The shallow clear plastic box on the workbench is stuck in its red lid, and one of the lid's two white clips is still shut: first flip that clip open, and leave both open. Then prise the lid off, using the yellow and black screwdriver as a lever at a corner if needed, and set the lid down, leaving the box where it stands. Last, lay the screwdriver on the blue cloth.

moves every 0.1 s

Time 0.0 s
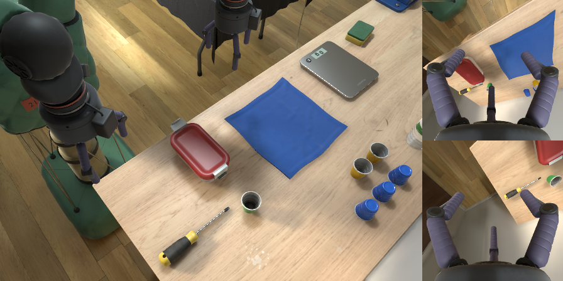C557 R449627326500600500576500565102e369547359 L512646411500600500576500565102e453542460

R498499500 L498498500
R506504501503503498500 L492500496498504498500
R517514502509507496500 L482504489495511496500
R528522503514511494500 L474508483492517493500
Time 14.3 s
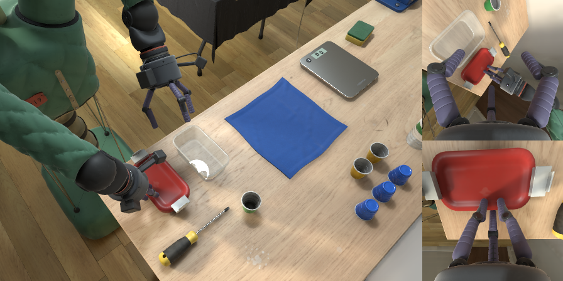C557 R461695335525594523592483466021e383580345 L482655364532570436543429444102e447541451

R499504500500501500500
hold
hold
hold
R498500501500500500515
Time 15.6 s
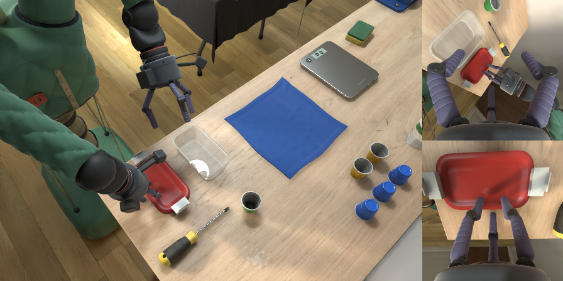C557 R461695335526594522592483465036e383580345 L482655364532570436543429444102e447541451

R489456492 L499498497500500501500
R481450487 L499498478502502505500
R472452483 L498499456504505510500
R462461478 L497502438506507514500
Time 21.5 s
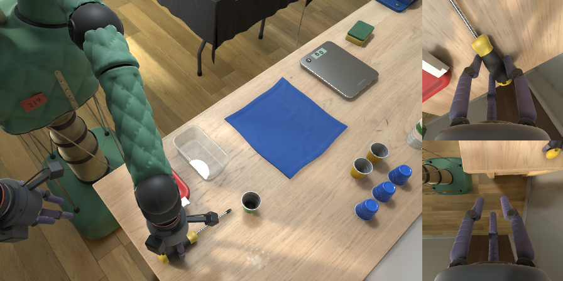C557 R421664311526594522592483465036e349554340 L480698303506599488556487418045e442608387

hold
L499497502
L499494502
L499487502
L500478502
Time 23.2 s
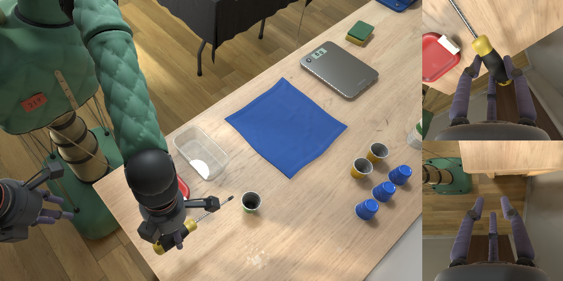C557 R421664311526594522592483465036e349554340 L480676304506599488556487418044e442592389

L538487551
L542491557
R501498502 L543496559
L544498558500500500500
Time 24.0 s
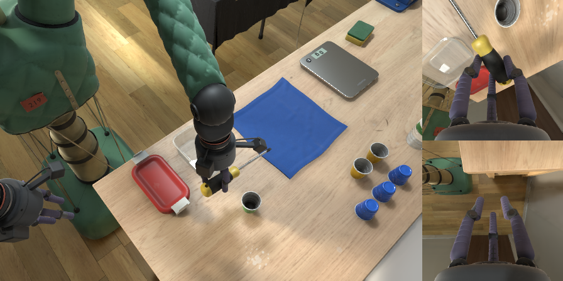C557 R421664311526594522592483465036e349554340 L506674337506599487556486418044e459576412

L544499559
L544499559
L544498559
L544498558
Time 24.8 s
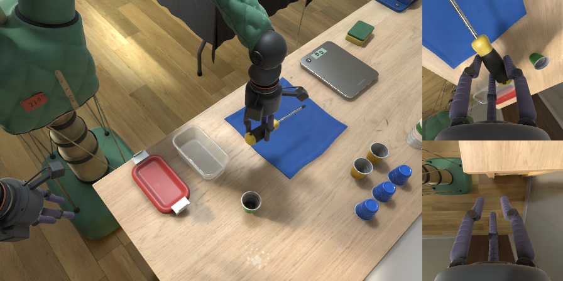C557 R421664311526594522592483465036e349554340 L534675373506599487556486418044e471574433

L530520541
L524531534
L519542526
L513547519
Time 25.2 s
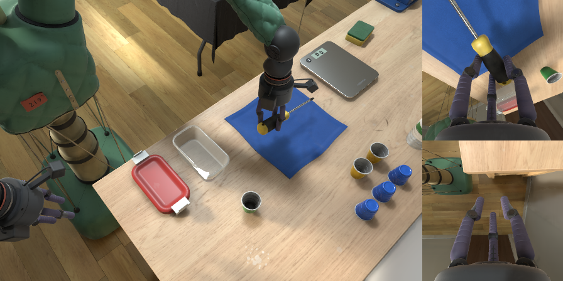C557 R421664311526594522592483465036e349554340 L543683384506599488556487418044e476581437

L508541512
L503531507
L500519503
L498511501
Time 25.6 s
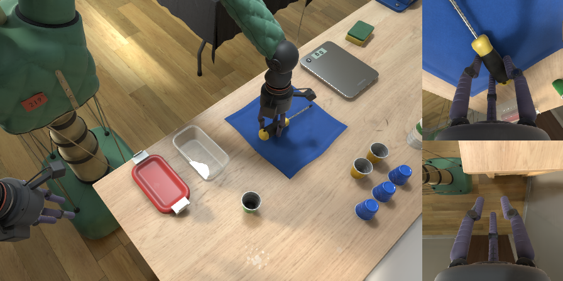C557 R422664311526594522592483465036e349554340 L545695387506599488556486418044e478590438

L498505501
hold
hold
hold
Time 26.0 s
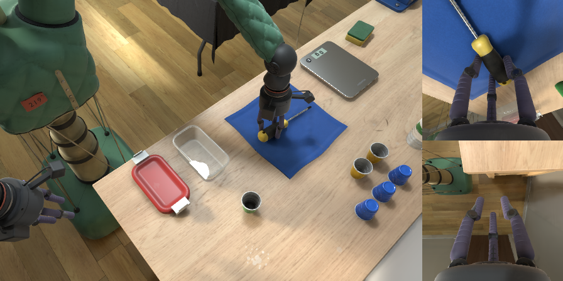C557 R421664311526594522592483465036e349554340 L545697387506599488556486418044e479591437

hold
hold
L498499499
L498499498
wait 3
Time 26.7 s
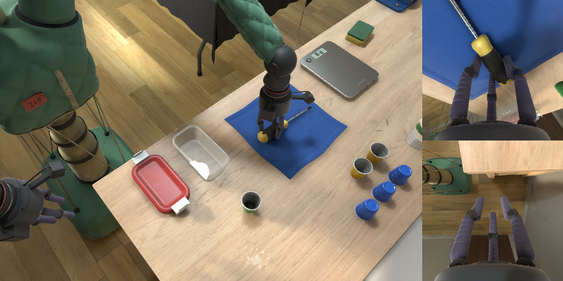C557 R421664311526594522592483465036e349554340 L545697387506599488556486418044e479591437

hold
L498498500500500500530
hold
L498497500
hold
L499496501
L499495501
L499491501
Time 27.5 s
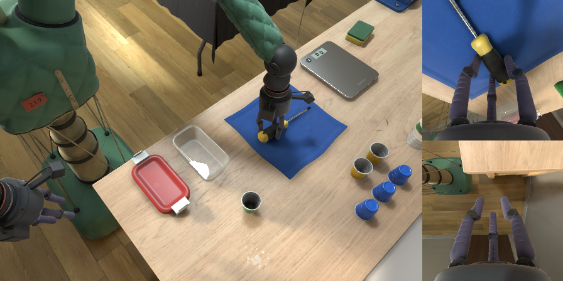C557 R421664311526594522592483465036e349554340 L545696387506599488556486418053e478591437

L499484501
L499469500
L498454501
L494445505
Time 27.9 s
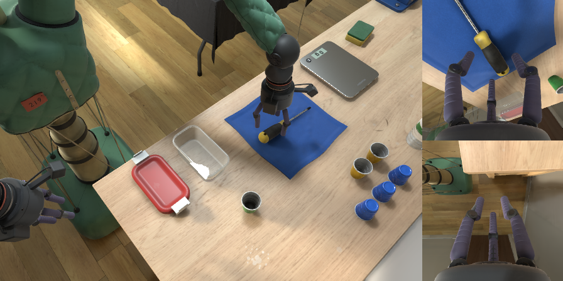C557 R421664311526594522592483465036e349554340 L545688387507599488556486418075e478586438

L489442511
L483443518
L479445523
L476446527
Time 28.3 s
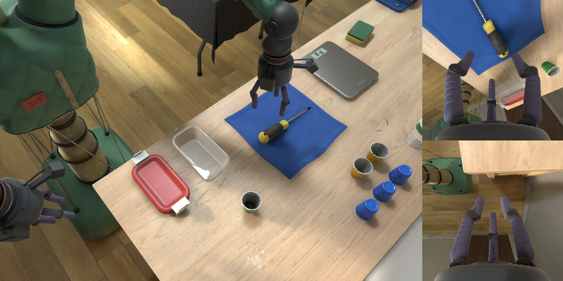C557 R421664311526594522592483465036e349554340 L540670392507599488556486418075e473571444

L476450527
L481463521
hold
hold
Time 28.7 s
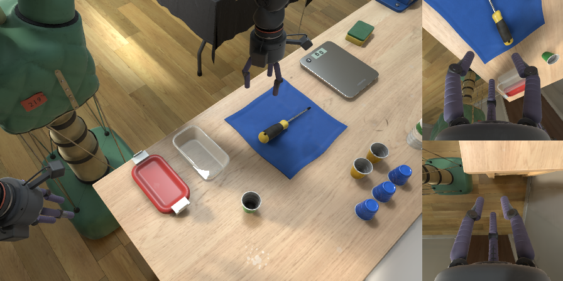C557 R421664311526594522592483465036e349555340 L535660398507599488556486418075e467559450

R499499500
hold
hold
hold
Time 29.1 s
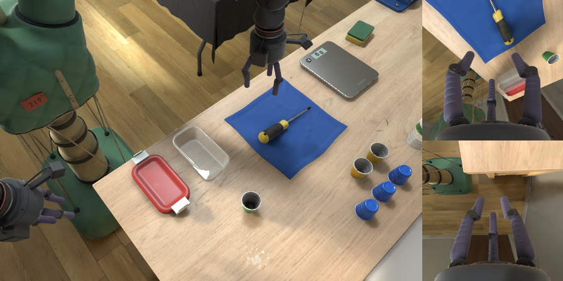C557 R421664311526594522592483465036e349554340 L535660398506599488556486418075e467558451

hold
hold
hold
hold
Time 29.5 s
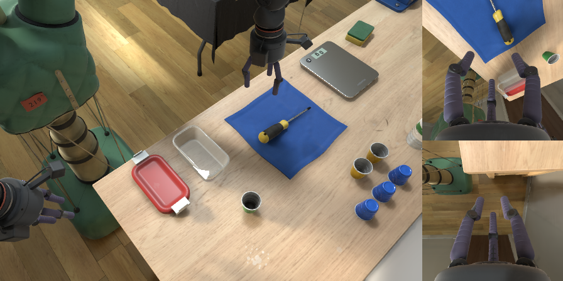C557 R421664311526594522592483465036e349554340 L535660398506599488556486418075e467558451

hold
hold
hold
hold
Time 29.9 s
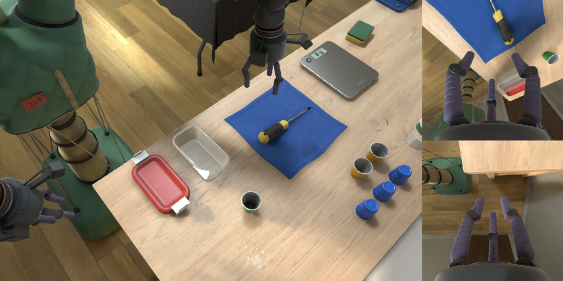C557 R421664311526594522592483465036e349554340 L535660398506599488556486418075e467558451

done
